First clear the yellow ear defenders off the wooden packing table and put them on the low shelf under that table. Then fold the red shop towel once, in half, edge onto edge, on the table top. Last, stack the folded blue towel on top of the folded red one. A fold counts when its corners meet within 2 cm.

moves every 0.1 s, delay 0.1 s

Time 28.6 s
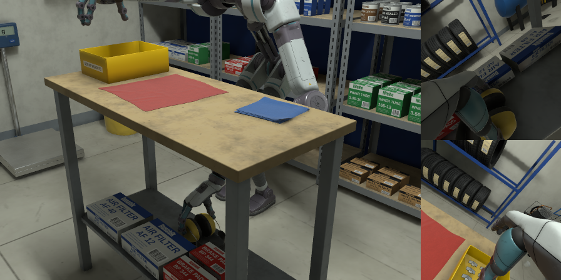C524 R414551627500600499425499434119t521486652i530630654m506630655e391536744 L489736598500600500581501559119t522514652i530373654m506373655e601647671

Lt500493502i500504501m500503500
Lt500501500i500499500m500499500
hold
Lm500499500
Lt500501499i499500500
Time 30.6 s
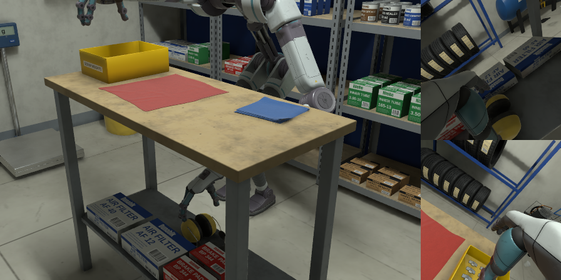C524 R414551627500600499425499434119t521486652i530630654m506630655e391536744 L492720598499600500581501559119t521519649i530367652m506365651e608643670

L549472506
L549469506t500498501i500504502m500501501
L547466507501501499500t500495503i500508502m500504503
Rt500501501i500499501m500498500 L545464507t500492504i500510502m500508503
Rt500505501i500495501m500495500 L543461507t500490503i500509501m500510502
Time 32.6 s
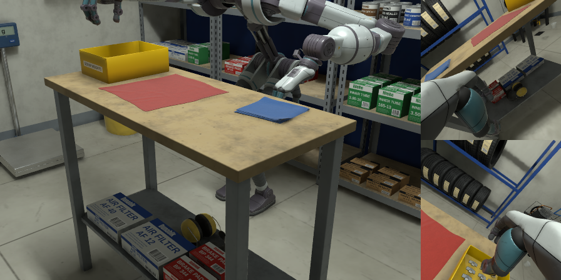C524 R414551627500600499425500434053t521520653i530594655m506593654e391536744 L567630608500600499581501559050t522480653i530410654m506409654e677580693

L496443493501498500500t500497500i500500501e499487480
Rt500501500 L491444492t500489499i500506499m500503499
Rm500501500 L485445489500498499500t500498500i500499500m500499500
Ri500501500 L479447487i500497500
L471454483
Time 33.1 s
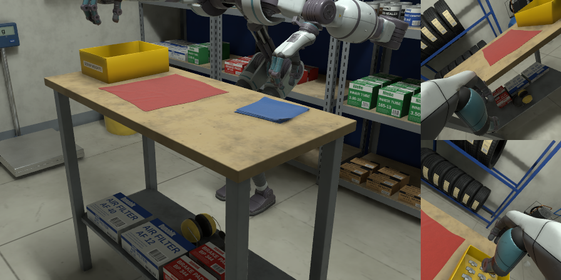C524 R414551627500600499425499434048t522523653i530591655m506592654e391536744 L562600604500600499579501561044t522474653i530410654m506409654e675575683

R501501499 L463463480501499500500i500499500
R510504496 L455475477e477470442
R520509493500501500500 L450485476
R529515490500502500500 L448496475
R534519488500502500500 L448502475
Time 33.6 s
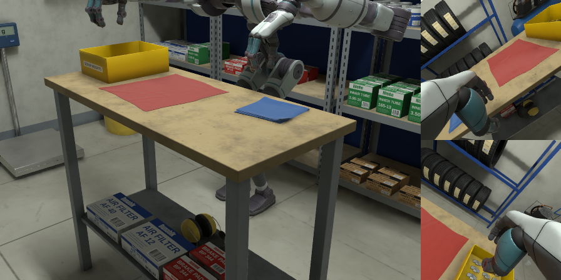C524 R419553625500600499424499435048t522524653i530592655m506592654e392537742 L540586593500600501578499562048t521476653i530408654m506408655e664562655

R535523488501502500500e512495482 L447505475499500501500
R534526489500502500500e510483487 L447506475
R530529491500502500500e509483489 L447506476499501501500
R526534493 L447507476
R520537493500501499500 L447507475
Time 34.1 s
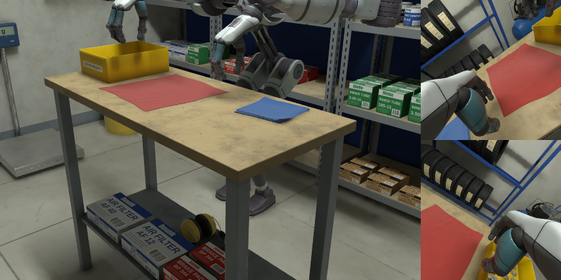C524 R436567619499600500422499438048t522524653i530592655m506592654e398533734 L512588581500600501579499562048t521476653i530408654m506408655e645547631

R515541494500501499500 L447507475
R509541497 L449506476
R506540499 L453505478e457485475
R502532500 L464505483499501501500
R501524500 L476505488
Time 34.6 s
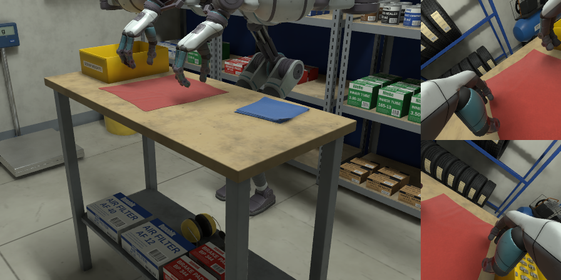C524 R442587617500600500421500439048t522524653i530592655m506592654e400542730 L486591569501600501579499561048t521476653i530408654m506408655e621534615

R500511500 L489502493
L497501497
hold
hold
hold
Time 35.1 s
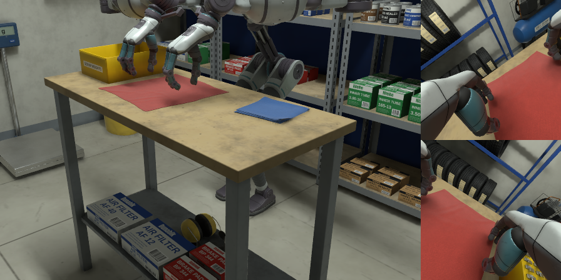C524 R442592617500600500421500439048t522524653i530592655m506592654e400546730 L481592567500600500579500561048t521476653i530408654m506408655e614533612

hold
R500500500
L501500500
L501500500
hold
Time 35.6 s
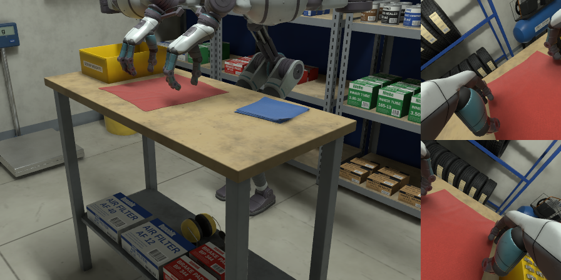C524 R442592617500600500421500439048t522524653i530592655m506592654e400546730 L482592566500600500579500561048t521476653i530408654m506408655e614533612

hold
R502504500 L502505500
R506511500500500501500 L506513498500499500500
R507516499 L507520498
R504516499 L504522498
R500514500 L501518499
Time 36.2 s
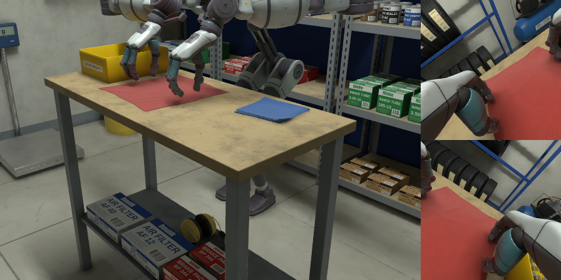C524 R444596616499600500421499439048t522524653i530592655m506592654e401548729 L484598566500600500579500561048t521476653i530408654m506408655e616534612

R499512501 L500513500
R500508500 L500508501
R500508500 L500507500
R500506500 L500507499
Rt500499501
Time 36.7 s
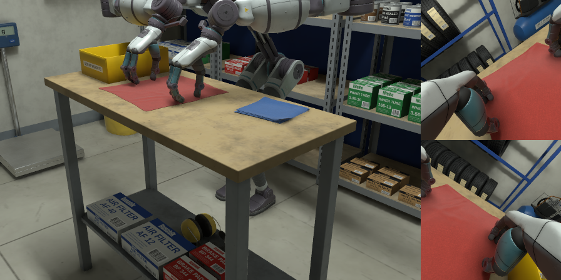C524 R444599617499600499421499439047t521525653i530593655m506592654e401550729 L484602566500600500579500561047t521476653i530408654m506408654e615535612

Rt500502500i500496500m500497500 L500506499500500501500t501497500i500503500m500503500
Rt500504500i500495500m500496500 Lt501496500i500504500m500505500
Ri500495500m500496500 Li500504500
R499505499i500495500m500496500 Li500504500m500505500
Rt500504500i500495500m500496500 L499505499t501496500i500504500m500505500
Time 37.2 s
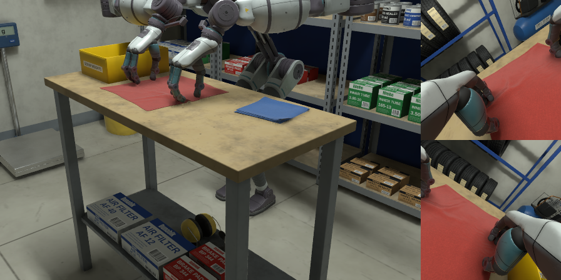C524 R444599617499600499421499439042t521526653i530590655m506588654e401550729 L484602566499600500579500561042t521475653i530412654m506413654e616535612

Ri500494500m500496500 Li500504500
R500506500t500504500m500496500 Lt501496500i500504500m500505500
Rt500504500i500494499m500496500 Lt501495500i500504500m500505500
Rt500504500i500494499m500496500 L500506499i500504500
R499505499t500504500i500494500m500496500 Lt501495500i500504500m500505500
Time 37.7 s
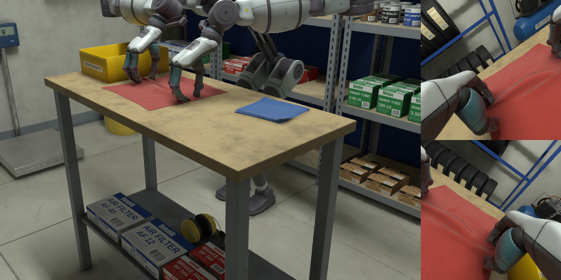C524 R444599617499600499421499439032t521530653i529583654m506582654e401550729 L484601566499600500579500561034t521473653i530418654m506420654e616535612

Rt500504500m500496500 Lt501494500i500504500m500505500
Rt500505500i500496500m500496500 Li500504500m500505500
Rt500505500i500495500m500496500 L500505498t501493500i500505500m500505500
Rt500505500i500495500m500496500 Lt501493500i500505500m500505500
R499506499t500506500i500495500m500496500 Lt500493500i500505500m500505500
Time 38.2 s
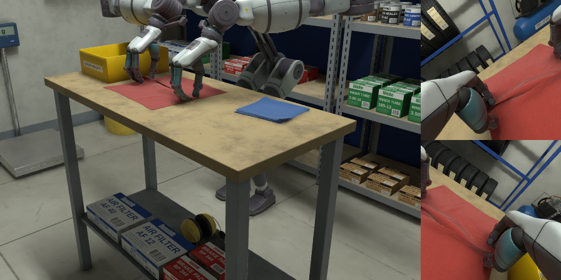C524 R444599617500600500421500438022t521533653i529576655m506576654e401550729 L484601566499600500579500561022t521469653i530425655m506427654e616535612

Rt500506500i500495500m500496500 L499506498t500493500i500505500m500505500
Rt500507500i500495500m500496501 Lt500493500i500505500m500505500
R498505499t500508499i500495500m500496500 Lt500492500i500505500m500505500
Rt500508499i500494500m500495500 Lt500492499i500505500m500505500
R498506499t500508500i500494500m500495500 Lt500491499i500506500m500505500
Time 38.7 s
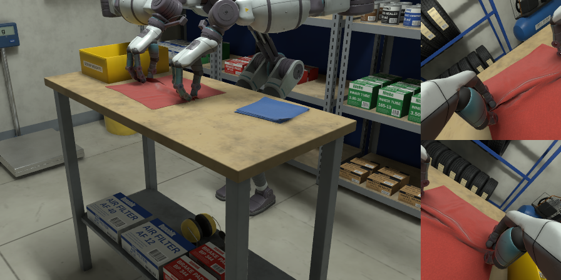C524 R445599617500600500421500438009t521540654i529569655m506569655e401550729 L484601566499600500579501561008t521463654i530432655m506435655e616535612

Rt500506500i500494500m500495500 L500506499t501491499i500506500m500504500
Rt500506500i500494499m500495500 Li500505499
Rt500508499m500495500 Lt501493500
Rt500506499 Lt500493500
R498506499t501513496i500491497m500497498 Lt501488496i500507497m500503498
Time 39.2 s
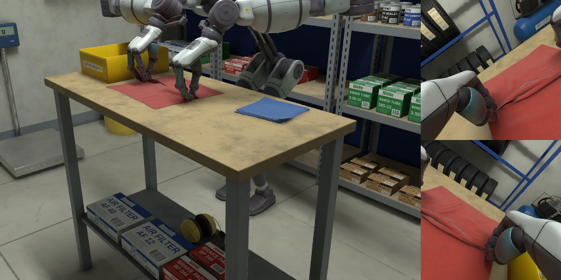C524 R445599617500600500421500438000t521545654i530563655m506562655e401549729 L484601566499600500579501561000t521457654i530439654m506439655e616535612

Rt502523492i499485494m500494496 Lt503478492i499512495m500506496
R498505499t503530488i499480491m501492495 L500506498t504469487i499517492m501509495
Lt504469489
R498505499 Lm501506497
R498506499
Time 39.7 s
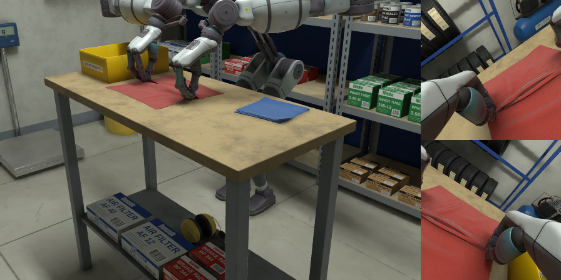C524 R444599617500600500421500438000t521546654i527563655m507560653e401549729 L484601566499600500579501561000t519457654i527442653m506442653e616535612

L501506498t505469488
hold
R499505499
hold
R498502499 L501503498
R498498499 L501498498
R499493499 L501493498
R500487500 L501488499
R500487501 L500487500
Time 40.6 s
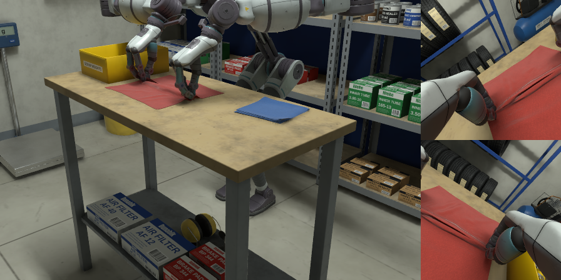C524 R444597616500600500421500439000t521547654i527563655m507560653e401549729 L484600566499600500579501562000t519456654i527443653m506442653e616535612

hold
L500499500
hold
hold
hold
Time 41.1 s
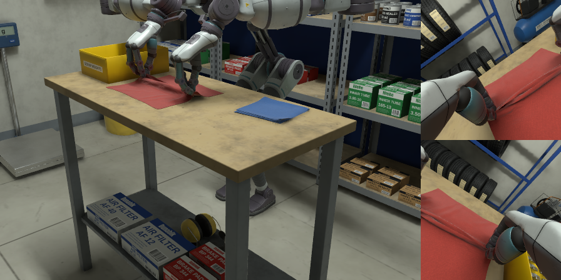C524 R444595616499600500421499439000t521547654i527563655m507560653e401547729 L484597566499600500579501561000t519456654i527443653m506442653e616534613

hold
R500500500
R500499500
R503491502 L501493501500500499500
R506480505 L504483503
R510469508 L507472506
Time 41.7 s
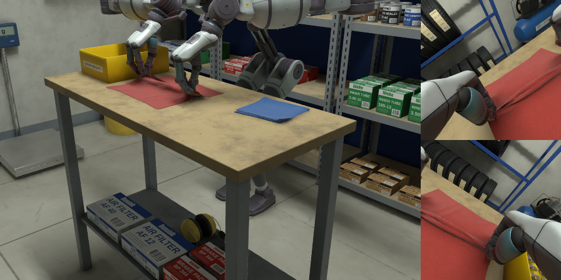C524 R444594617499600500421499439000t521547654i527563655m507560653e401546729 L484596566499600500579501562000t519456654i527443653m506442653e616534613

R513463511 L509467508
R516460512e502472499 L511465509500500499500
R518460514e503462500 L513466511
R518460514e504454502 L515466512
R518461514e505450504 L517465513
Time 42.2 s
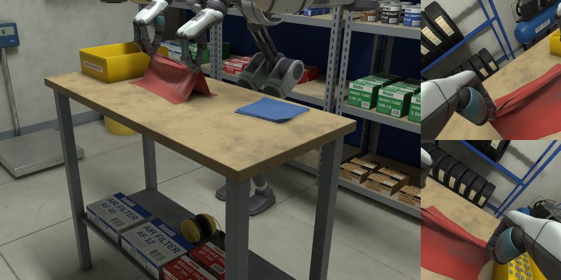C524 R452575622499600499421499439000t521547654i527563655m507560653e401533729 L489580570500600500579500562000t519456654i527443653m506442653e621532615

R515466511e506460504 L516465513
R511475509e505472503 L515467512
R505488505e503482503 L511474510
L508482506
R499500499 L505490502
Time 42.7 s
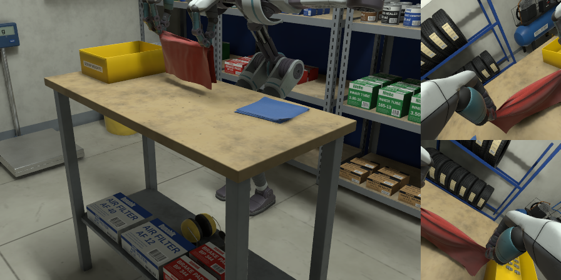C524 R459560628499600499421499439000t521547654i527563655m507560653e404515731 L497563576500600500579500562000t519456654i527443653m506442653e627532618

R500499499 L502496501
hold
hold
hold
hold
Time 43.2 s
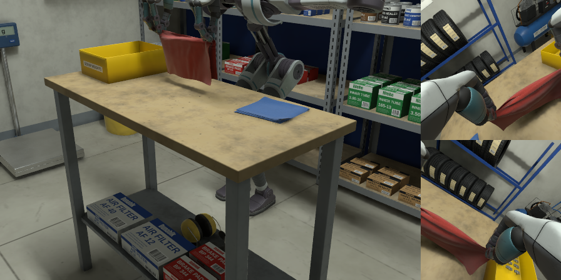C524 R459560627499600500421499439000t521547654i527563655m507560653e404514731 L498560577500600500579500562000t519456654i527443653m506442653e628533619

hold
L499500500
hold
hold
hold
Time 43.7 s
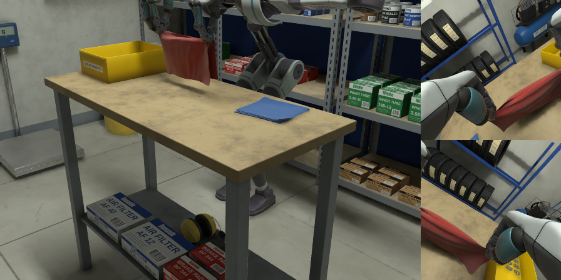C524 R458560627499600500421499439000t521547654i527563655m507560653e404514731 L498560577500600500579500562000t519456654i527443653m506442653e627532619

hold
hold
hold
hold
hold
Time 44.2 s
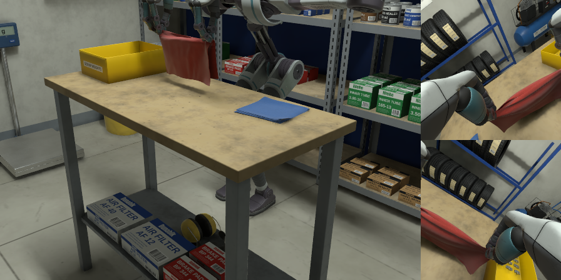C524 R458560627499600500421499439000t521547654i527563655m507560653e404514731 L498560577500600500579500562000t519456654i527443653m506442653e627532619

hold
hold
R497511497500500499500 L496512497
R492522494 L493524494
R486531490 L488533490
